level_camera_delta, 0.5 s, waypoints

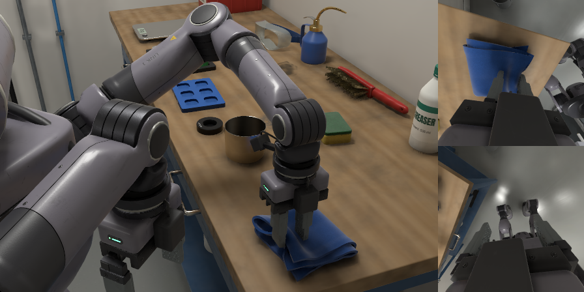R -91 451 412, 0 100 0, -45 0 -90, 94. L 108 546 596, 0 100 0, -92 0 -38, 32. Camera 1464, -1 53 85, 100 2 0

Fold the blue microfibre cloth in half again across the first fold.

R500500500 L476500491500500499538
